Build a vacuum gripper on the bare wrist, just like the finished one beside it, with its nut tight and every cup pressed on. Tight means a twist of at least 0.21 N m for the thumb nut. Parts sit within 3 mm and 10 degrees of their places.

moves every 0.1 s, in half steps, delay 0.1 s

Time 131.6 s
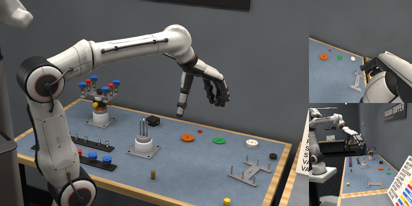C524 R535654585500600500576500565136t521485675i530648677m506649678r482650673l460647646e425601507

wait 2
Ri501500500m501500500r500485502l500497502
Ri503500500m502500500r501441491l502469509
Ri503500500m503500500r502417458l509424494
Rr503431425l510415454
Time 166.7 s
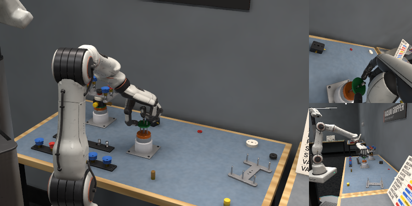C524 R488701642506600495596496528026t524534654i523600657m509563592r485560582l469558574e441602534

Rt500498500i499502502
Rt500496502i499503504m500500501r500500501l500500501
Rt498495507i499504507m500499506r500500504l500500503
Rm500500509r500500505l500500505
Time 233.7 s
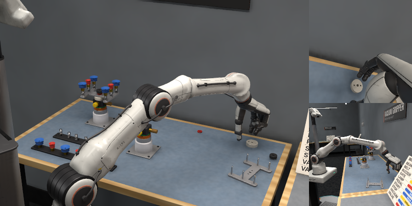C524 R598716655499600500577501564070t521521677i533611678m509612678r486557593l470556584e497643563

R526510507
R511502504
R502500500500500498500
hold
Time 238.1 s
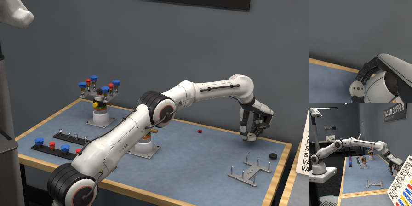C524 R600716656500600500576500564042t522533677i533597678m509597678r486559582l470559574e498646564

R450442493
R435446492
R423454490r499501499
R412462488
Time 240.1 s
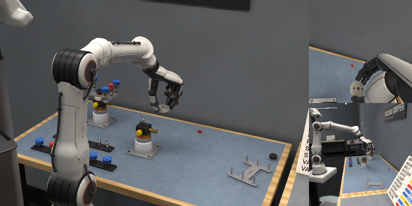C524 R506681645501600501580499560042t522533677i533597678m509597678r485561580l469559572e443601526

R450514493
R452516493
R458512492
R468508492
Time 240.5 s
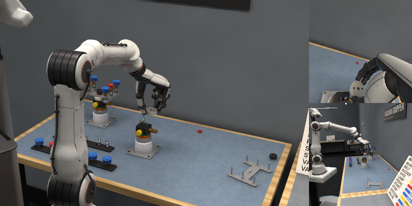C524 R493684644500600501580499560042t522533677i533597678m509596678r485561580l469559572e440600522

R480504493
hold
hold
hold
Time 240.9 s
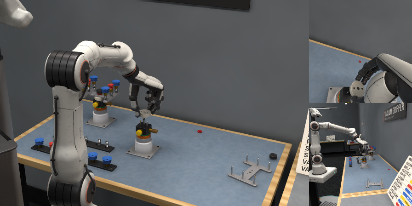C524 R489685643500600500580500560042t522533677i533597678m509596678r485561580l469559572e440600521

R500500498
R498502498
R498504498
R497504496
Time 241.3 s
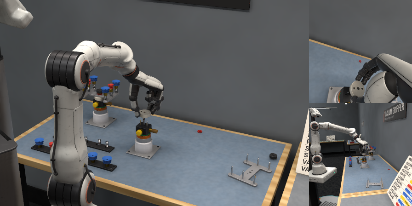C524 R489686643500600500580500560042t522533677i533597678m509596678r485561580l469559572e440600521

R497504496
R497502496
R499502496
R500502498
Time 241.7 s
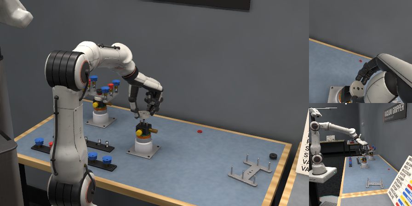C524 R489687643500600500580500560042t522533677i533597678m509596678r485561580l469559572e440600521

R500502498
R500502498
hold
hold
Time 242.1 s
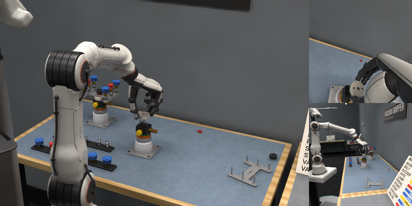C524 R488688643500600500580500560042t522533677i533597678m509596678r485561580l469559572e440600521

hold
R502498498
R502500498
R502502498
R502504498
R502506498
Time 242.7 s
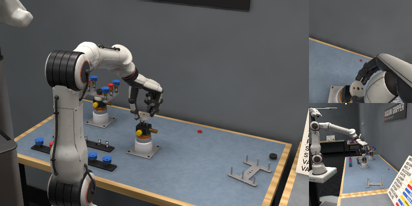C524 R489688643500600500580500560042t522533677i533597678m509597678r485561580l469559572e440600521

R502508498
R502508498
R501508496
R499508496
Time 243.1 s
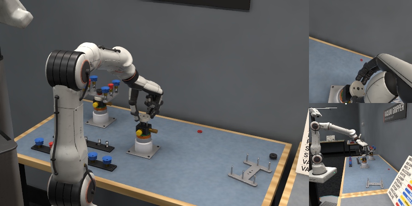C524 R489690643500600500580500560042t522533677i533597678m509596678r485561580l469559572e440600522

R500508498
R500508500
R502508498
R502506498
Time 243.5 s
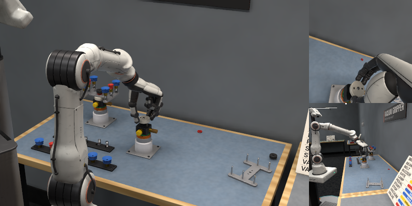C524 R489692643500600500580500560042t522533677i533597678m509596678r485561580l469559572e440600522

R500504498
hold
hold
R502498498
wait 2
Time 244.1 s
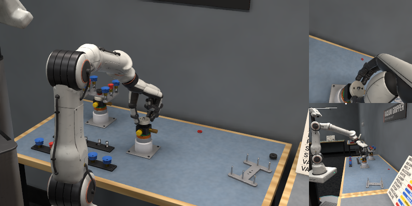C524 R489693643500600500580500560042t522533677i533597678m509596678r485561580l469559572e440600523

R502504498
R502508498
R502512498
R502512498
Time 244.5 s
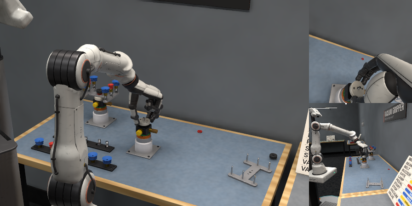C524 R489695643500600500580500560042t522533677i533597678m509596678r485561580l469559572e441600523

R502508498
hold
hold
R500500498
R500502498t500509498i500497499m500496499
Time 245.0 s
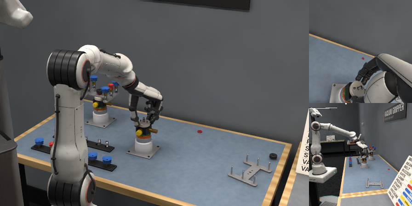C524 R489696643500600500580500560042t522533677i533597678m509596678r485561580l469559572e441600523

Rt500503500i500499500m500499500
Rt500499500i500501500m500501500
Rt500499500i500501500m500501500
Rt500498500i500502500m500502500
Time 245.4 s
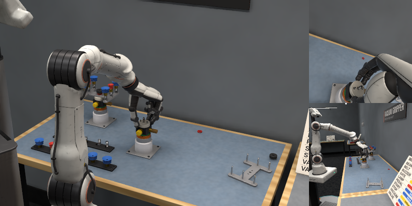C524 R489697643500600500580500560046t521531677i534598678m509598678r485561580l469559572e441600524

Rt500498500i500502500m500502500
Rt500495500i500506500m500507500r500499502l500499502
Rt500490500i500511500m500512500r500498506
Rt500493500i500510500r500498505l501497507
Rr500498509l500498505
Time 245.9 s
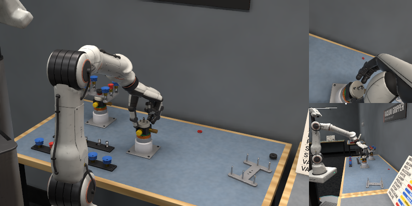C524 R489697643500600500580500560063t521523677i534607678m509608678r485559584l469558574e441600524

Ri500502500l501497505
Rr500499507l501498504
Rr500500503
Rr500500502l501500502
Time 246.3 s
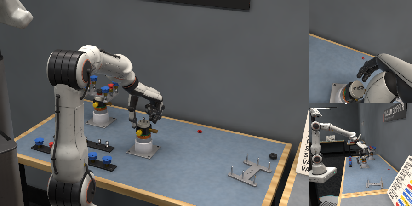C524 R489697643500600500580500560068t521522677i534611678m509611678r486557592l470554581e441600524

Rl500501502
hold
Rl500501502
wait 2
R500492500
R500482500
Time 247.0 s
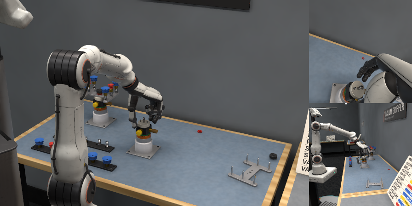C524 R489696643500600500580500560068t521522677i534611678m509611678r486557593l470556585e441600524

R502470498
R503462495
R507462495
R513464492500504500500
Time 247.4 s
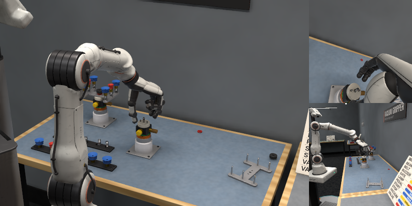C524 R489689643500600500580500560068t521522677i534611678m509611678r486557593l470556585e440600521

R526468487500512500500
R539472482500518500500
R549480481500520500500
R551486480500520500500
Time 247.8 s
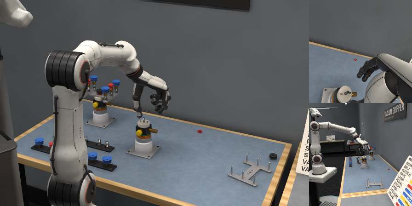C524 R496684640500600501585500552068t521522677i534611678m509611678r486557593l470556585e440600521

R541490482498516500500
R530490484498512498500
R515492491
hold
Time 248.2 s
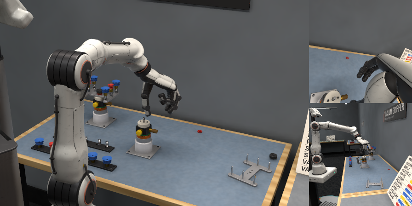C524 R504682637500600500591500543068t521522677i534611678m509611678r486557593l470556585e441600522

R500500498
hold
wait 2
Rt500499500i499502500m500499499
Rt500491501i497512502m499485493
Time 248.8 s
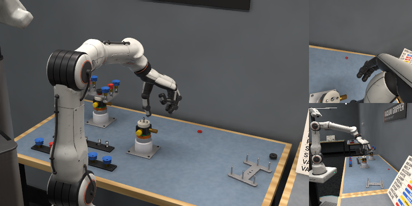C524 R504682637500600500590500543068t521522677i534611678m509611678r486557593l470556585e441600522

Rt500478502i494522502m498464472
Rt501473500i491530498m499456445
Rt500475497i492520497m501472446
Rt500484497i494514497m502488465
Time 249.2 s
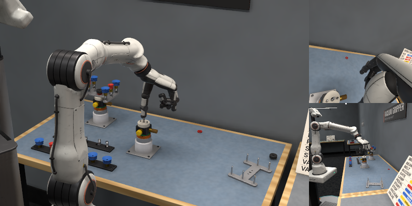C524 R504682637500600500590500543085t522497678i526639679m507566633r486557593l470556585e441600522

Rt500491498m501499484
Rm500499491
Rm500500495
hold
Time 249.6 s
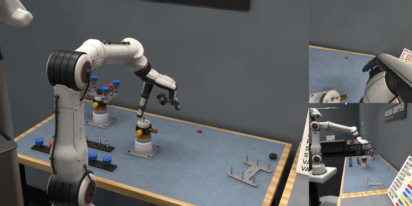C524 R504682637500600500590500543099t522485675i522648676m509562607r486557593l470556585e441600522

hold
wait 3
R518502488500508500500t500503501i500498501
R541508478500516500500t500502501i500491502
R567514469500524500500t500504501
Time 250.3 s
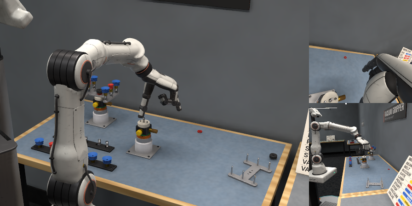C524 R508683635500600500593500537095t522487676i522645677m509562606r486557593l470556585e442600523

R584516462500530500500t500506501i500493501
R594518458500532500500t500511501i500496500
R594520458500532498500t500512500i500493500
R590522459500534498500t500510500i500489500
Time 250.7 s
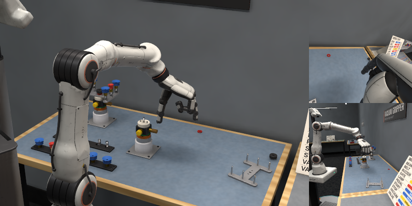C524 R527687627499600500599501515079t522498677i522634678m509562606r486557593l470556585e446601528

R586520459500534498500t500510500i500489500
R588520459500534498500t500511500i500490500
R590522461499534496500t500510500i500490500
R593524462499532496500t500509500i500490500
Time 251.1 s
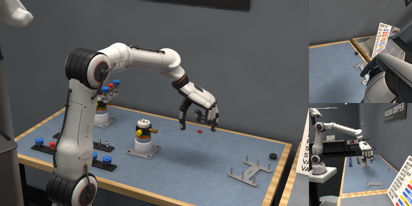C524 R546692618499600501599501489059t522511677i522620678m509562606r486557593l470556585e454604535

R592522460500534498500t500509499i500489493
R592522460500534498500t500509495i500489486
R592524460499534496500t500509491i500495491
R588530461497534496500t500509483i501494487
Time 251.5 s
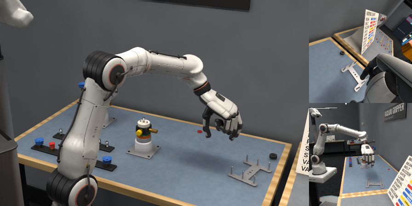C524 R564697611499600501595502468041t522522674i522606668m509562606r486557593l470556585e462607541

R582536462498532498500t500505488i501496491
R564538474500524498500t500504491i501496492
R545538481500516498500t501505493i501497497
R532540488499512496500t501504495
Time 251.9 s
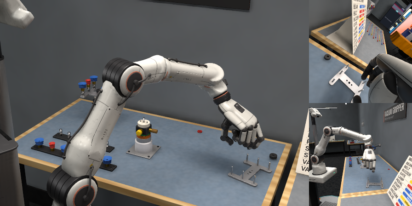C524 R581706604499600500585501448029t523531657i523601657m509562606r486557593l470556585e476616549

R524544489499510496500t501503497
R523546492500510498500t500498503i500498500
R523546492500510500500t500501502i501496499m500500497r500500498l500500498
R523546494500510498500t500499501i500499500m500500499r500500501l501500500
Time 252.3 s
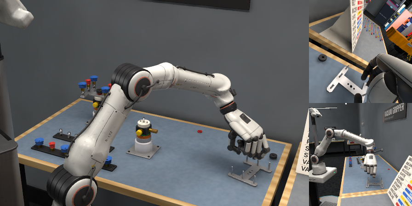C524 R587716602499600500581501441026t523532657i524597656m509562605r486557593l470556584e482622553

R522542496500510498500t500502497i500498499r500500499l500500499
R515534495502508498500t500500498i499502501m500500502r500500501l500500501
R509526492t500499500i500501500m500500501
R503512493500502500500t501501500i500502501
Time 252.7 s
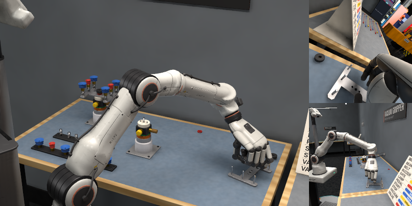C524 R591724601500600500577500436025t523533655i524598656m509562605r486557593l470556584e487626555

Ri500501500
R500498500t500501499
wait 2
R498500498
R498506498
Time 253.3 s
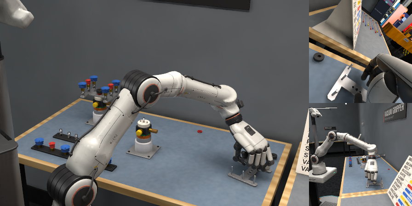C524 R591725601500600500577500436025t523534655i524599656m509562605r486557594l470556585e487627555

R496510499
R496512499
R496512499
R498512498
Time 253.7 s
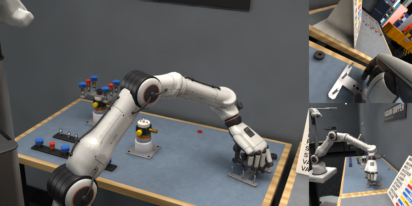C524 R590728601500600500577500436025t523534654i524599656m509562605r486557594l470556585e487627556

R500512498
R500508498
R499508496
R500506498
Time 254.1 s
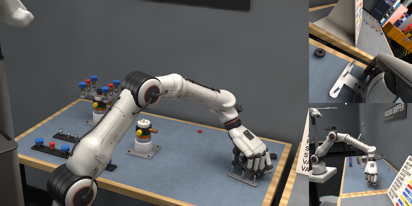C524 R590730601500600500577500436025t523534654i524599656m509562605r486557594l470556585e488628556

R500506498
R500504498
hold
R500498498
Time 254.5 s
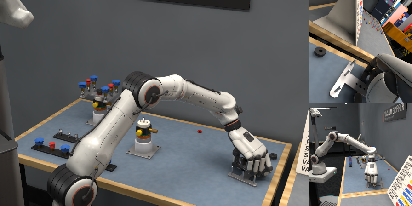C524 R590732601500600500577500436025t523534654i524599656m509562605r486557594l470556585e488628556

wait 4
R498498500
hold
hold
hold
R497498496
Rt500504500i500497500
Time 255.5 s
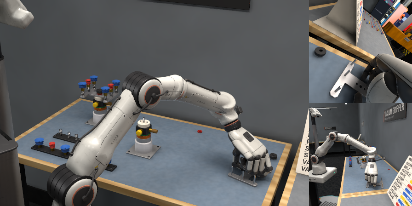C524 R590732601500600500577500436025t523534654i524599656m509562605r486557594l470556585e488628556

R497498496t501506500i501495500
hold
Ri501495500
Ri500495500
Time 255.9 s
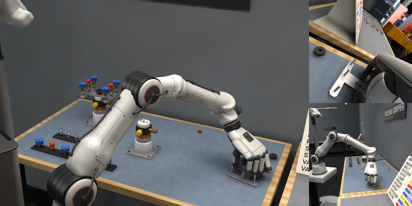C524 R590732600500600500577500436016t524540655i525593657m509562605r486557594l470556585e488628556

Rt500501500i499500500
Rt500498500i500499500
Rt500501499i501497499m500500499r500500499l501500499
Ri501496498m500500496r500500496l501501496
Rt500503499i500495498m500500495
Rt500503499m500500495r500500496l500500496
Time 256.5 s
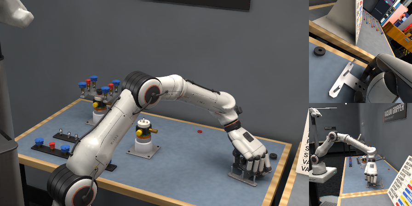C524 R590732600500600500577500436016t524540654i525591656m509562603r486557591l470556582e488628556

Rm500500496r500501496l500500497
Rm500500496l500501497
Rm500501497r500501497
Rr500501498
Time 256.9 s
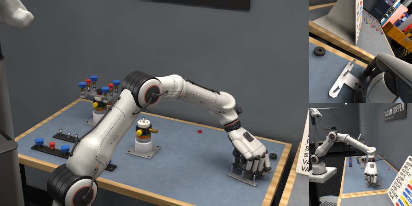C524 R590732600500600500577500436016t524540654i525591656m509562596r486558586l470557578e488628556

hold
R498498500
R498496500
R498492498
R498488498t501504499i501495499m500500499r500501499l500500499
R498488498t501505499i501495499m500500497r500501497l500501498
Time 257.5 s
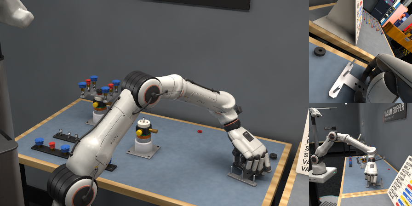C524 R590731600500600500577500436016t524540654i525591656m509563596r486559585l470557577e488627556

R498486498t500506498i501494498m500501496l500501497
R500484498t500507498i501493498m500501496r500501497l500501497
R500482498
R500482498m500500498r499501497l500501498
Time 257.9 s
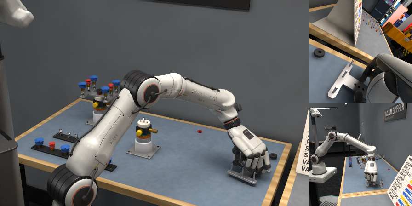C524 R590728600500600500577500436016t524540655i525590657m509564591r486560581l469559574e487627556

R500484498
hold
hold
hold
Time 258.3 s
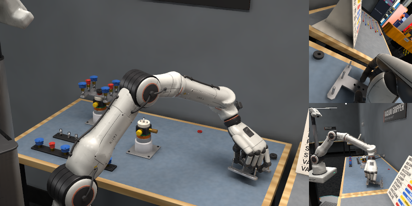C524 R590727600500600500577500436016t524540655i525590657m509564590r485560580l468559572e487626555

R500500498
R500502498
R498504498
R498506498
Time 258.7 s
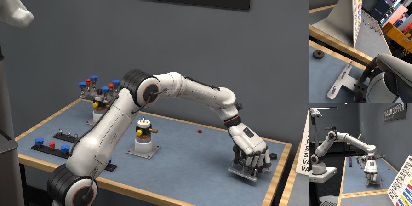C524 R590727600500600500577500436016t524540655i525590657m509564590r485560580l468559572e487626555

R498506498
R500506498
R500504498
R500504498
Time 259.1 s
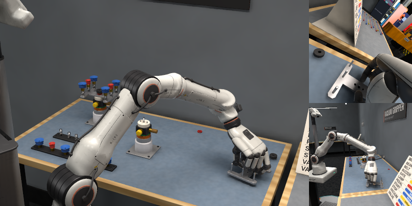C524 R590729600500600500577500436016t524540655i525590657m509564590r485560580l468559572e487627556

R498504498
R498504498
hold
hold
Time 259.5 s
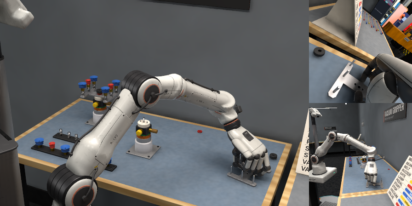C524 R590730600500600500577500436017t524539655i525591657m509564590r485560580l468559572e487627556

Rt500504499i500497499
Rt499500500i500499500
Rt500499500i500501500
Rt500498500i500502500
Rt500497500i500503500
Rt499494500i499508500m500499506r500500504l501497503
Ri499508499m500498510r500498505l500498504
Rt500497500m500498510r501496506l501497508
Ri500502499m500500508r500498508l501500505
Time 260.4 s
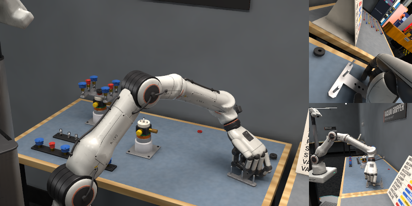C524 R590730600500600500577500436025t523534655i524599657m509561599r486558585l469557577e487627556

Rm500500505l501500503
Rm500501504r500501505l501500502
Rm500500502r500500503l500500502
Rr500500503l500500502
